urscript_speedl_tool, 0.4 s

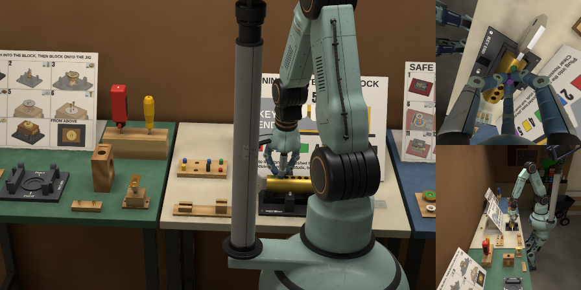R 178 1069 1587, -3 100 4, 5 -4 100, 7, tips 0 -10 146, 12 6 146, -9 5 146. Base. Camera 1163, 0 53 85, 100 -1 0

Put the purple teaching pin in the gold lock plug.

speedl(in_tool([0.000, -0.002, 0.004, 0.00, 0.00, 0.00]), a=5)
rq_move(235)
set_thumb([0.000, -0.030, 0.012])
set_index([0.041, 0.021, 0.020])
set_middle([-0.039, 0.020, 0.018])
set_base([0.000, 0.000, 0.000])
